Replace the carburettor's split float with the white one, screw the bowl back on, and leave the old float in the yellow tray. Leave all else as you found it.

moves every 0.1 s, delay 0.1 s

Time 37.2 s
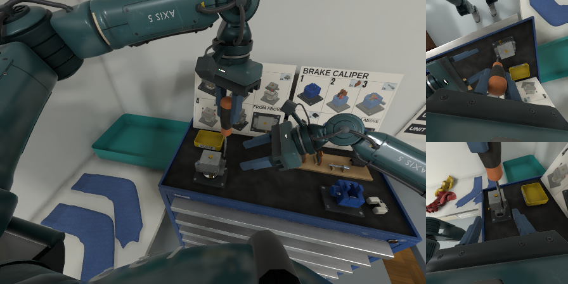C543 R522588326419556518522500597066e617563261 L510563333501600498430502571029e436520322 E515544

L500508500499475499500
L500508500499453499500
L499508499499442499500e494496498
L499508498499440499500e493493497
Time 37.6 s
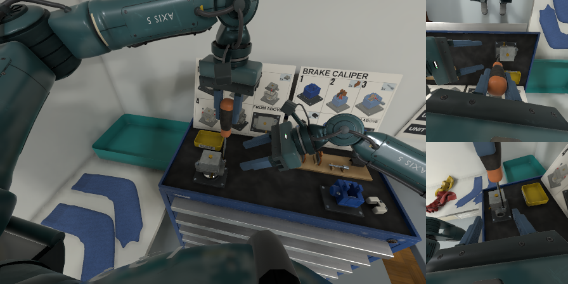C543 R522589326419556518522500597066e617563261 L510563333502600499402502522029e435519321 E515544

L498507498499440499500
L499507498499439499500
L499507498499439499500
L499507498499440499500
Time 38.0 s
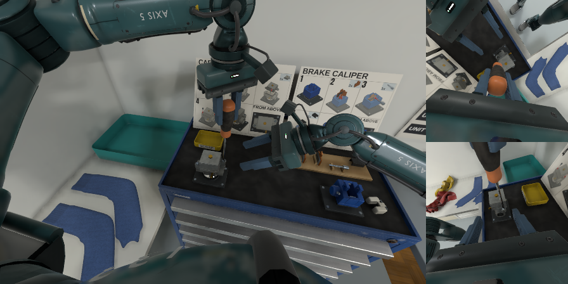C543 R522588326419556518522500597066e617563261 L509563332503600502422504438029e434515320 E515544

L500507498498440499500e500491497
L500507498498439499500
L501507497498439500500
L501507497498439500500
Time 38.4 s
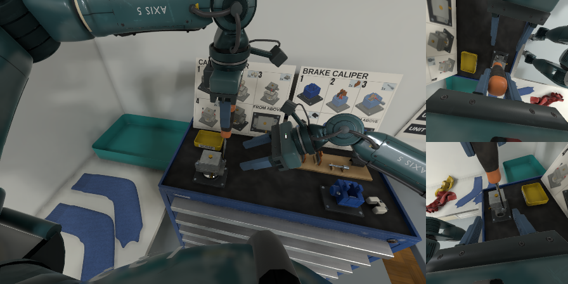C543 R522588326419556518522500597066e617563261 L510563332502600504500504400029e434511319 E515544

L501507498498440500500
L500507498498439499500
L500507498498439499500e506490497
L501507499497440499500e507489496
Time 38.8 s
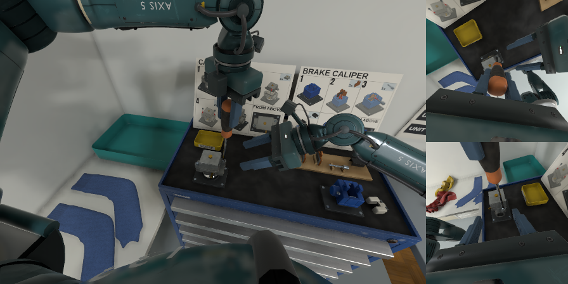C543 R522588326419556518522500597066e617563261 L510563331500600505578503437029e436506317 E515544

L501507499497440499500
L501507499497439499500
L501507499497439499500
L500507500497440499500
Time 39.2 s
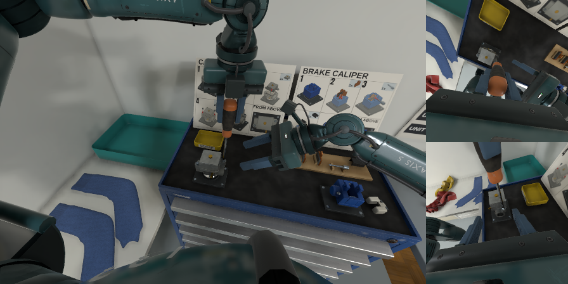C543 R522588326419556518522500597066e617563261 L511563332498600503598501521029e439501315 E515544

L500507500497440499500e504491496
L499507500498444499500
L500507499498464499500
L500507499498486500500
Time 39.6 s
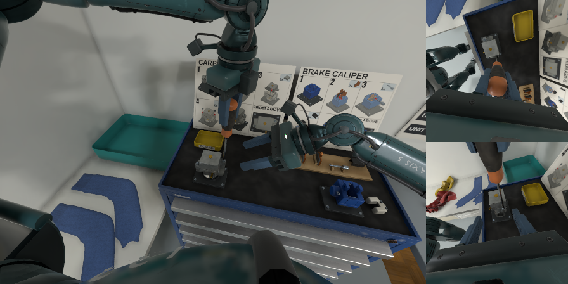C543 R522589326419556518522500597066e617563261 L511563332498600501559500581029e440497313 E515544

hold
hold
L499501499
L500495500498504500500
L500494499498524500500
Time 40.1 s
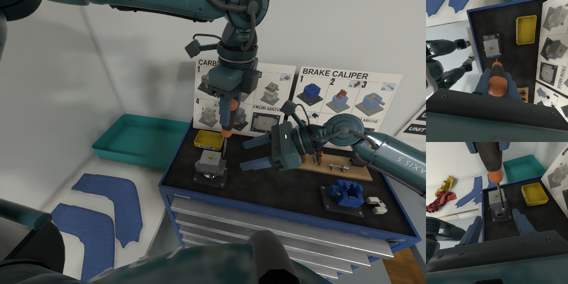C543 R522589326419556518522500597066e617563261 L511563332498600501557501582029e440497312 E515544

L501496498498547501500
L500499498499558501500
L500500499500559501500
L499500499500559500500e495509504
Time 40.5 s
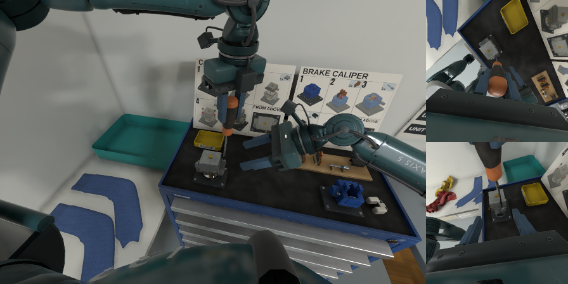C543 R522589326419556518522500597066e617563261 L511561332498600500596502528029e439502315 E515544

L499500498500560500500
L499499498500560500500
L499500499500559501500
L498500500500560501500
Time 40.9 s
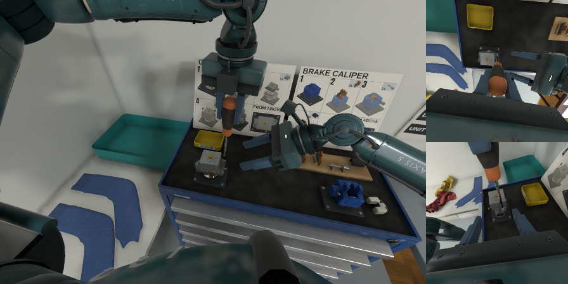C543 R522588326419556518522500597066e617563261 L510561331499600503582502443029e437507317 E515544

L498500500499560501500e495509503
L499500500499560501500
L499500501500559501500
L499500501500560501500
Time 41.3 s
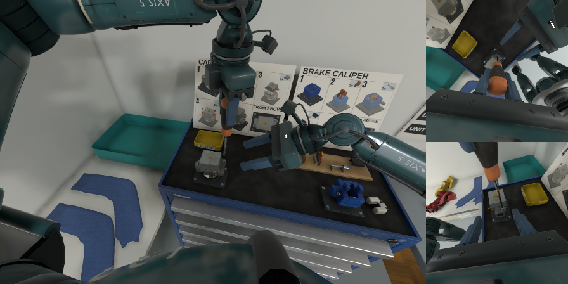C543 R522588326419556518522500597066e617563261 L510561331501600502508502400029e435511319 E515544

L499500501499560501500
L500500502499560501500e500509503
L500500502500560501500
L500499502500560500500
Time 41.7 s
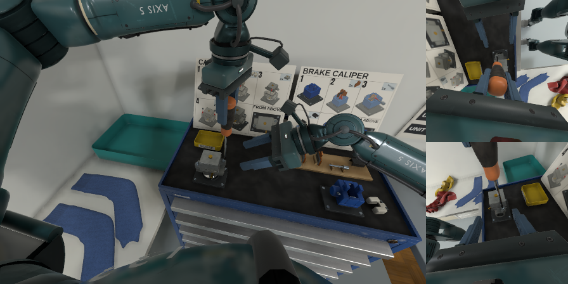C543 R522588326419556518522500597066e617563261 L509561332502600500427502432029e434516320 E515544

L500500502499560501500
L501500502500560501500e504505502
L502500501500560501500
L502501500500560501500
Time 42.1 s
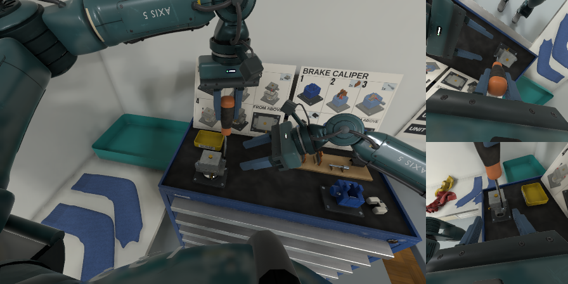C543 R522588326419556518522500597066e617563261 L510561333502600498401503514029e436519321 E515544

L502503500500556501500
L501505501500535500500
L500506501500508500500
L499505499500477500500
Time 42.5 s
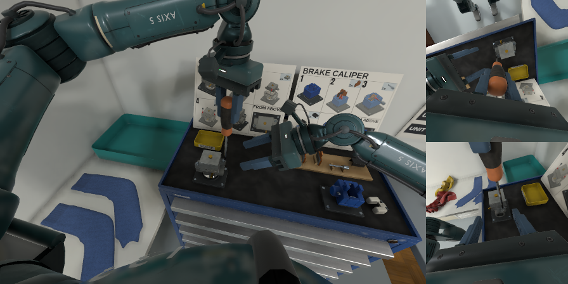C543 R522588326419556518522500597066e617563261 L510562333501600497429503570029e437522322 E515544

L499505499500453500500e495495498
L498505499499442499500e495494498
L498505498499439499500e495495498
L498505498499439499500e496495498
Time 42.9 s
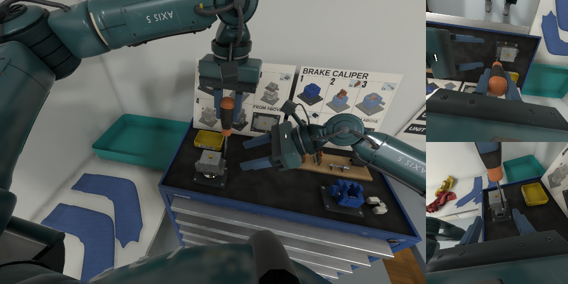C543 R522589326419556518522500597066e617563261 L510562333503600500401503511029e435519321 E515544

L499505497499439499500e498494498
L499504497499439499500e498491497
L499502497499440499500
L500502497498439499500
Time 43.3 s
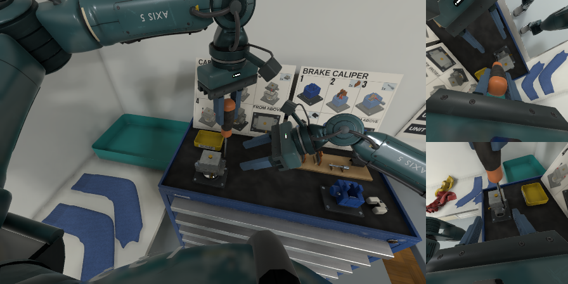C543 R522588326419556518522500597066e617563261 L509563332503600503430504429029e434515320 E515544

L501502497498439499500
L501502496498440499500
L502502496498440499500e504489497
L502502497498440498500e504489497
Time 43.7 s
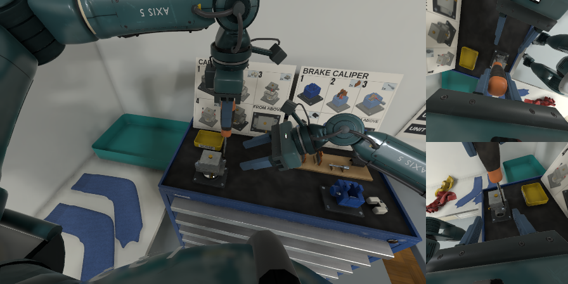C543 R522588326419556518522500597066e617563261 L510563332501600505511505401029e435511318 E515544

L502502497497439498500
L503503498498439497500
L503503498498440497500e505490496
L503503499498440497500
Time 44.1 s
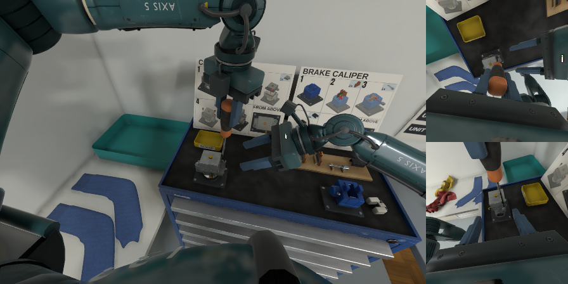C543 R522589326419556518522500597066e617564261 L510563332497600504584505446029e438506317 E515544

L503503499499439497500
L503503500499439497500
L503503501499440497500
L502503501500440497500
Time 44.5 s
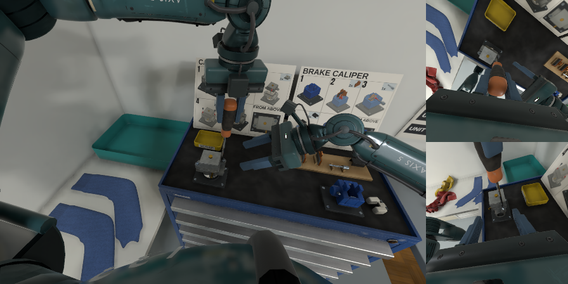C543 R522588326419556518522500597066e617563261 L511563332496600501595504532029e440502315 E515544

L502503501500443497500e501489494
L502503501500464498500
L502503501500487498500
L501503501500497498500
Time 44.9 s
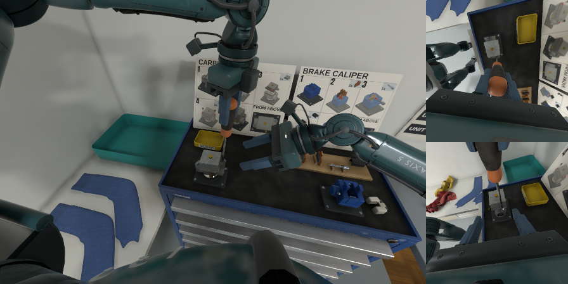C543 R522588326419556518522500597066e617563261 L511563332496600499557503582029e441499314 E515544

hold
hold
L501498500
L501495500500504499500
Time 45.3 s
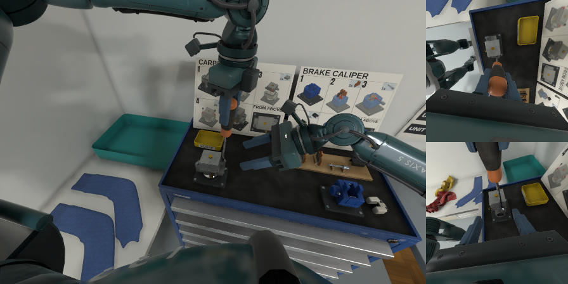C543 R522588326419556518522500597066e617563261 L511563332497600498556503583029e440499313 E515544

L501494499500525499500
L501496498500547499500
L499499498500557500500
L499500498500559501500
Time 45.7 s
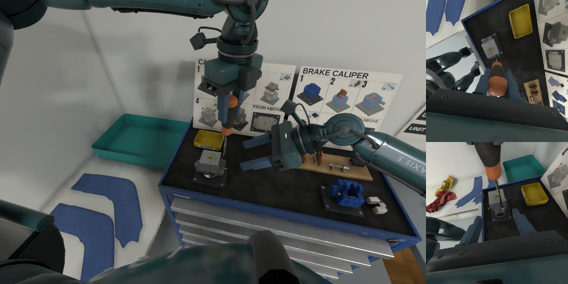C543 R522588326419556518522500597066e617563261 L511561332498600500587502549029e438502315 E515544

L499500498500560501500
L500500499499560501500e496509504
L499500499499560501500
L499500499500560501500
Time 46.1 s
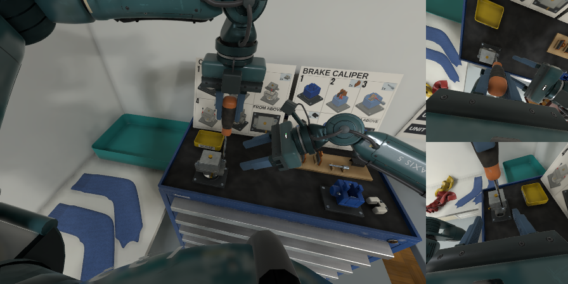C543 R522588326419556518522500597066e617563261 L510561331498600502593502463029e437506317 E515544

L498500500500560501500
L498500500499560501500
L499500500499560500500e495510503
L499500501500560500500
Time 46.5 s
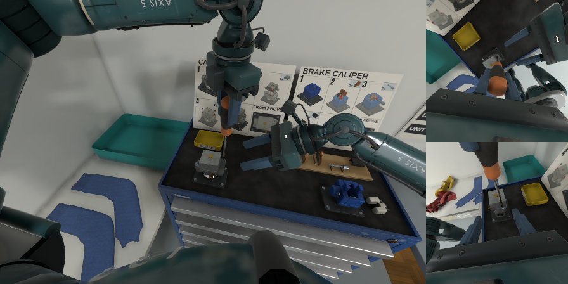C543 R522588326419556518522500597066e617563261 L510561331501600502529502404029e435511319 E515544

L499500501500560501500
L499500501500560501500
L500500502499559501500e499507502
L500500502499559501500
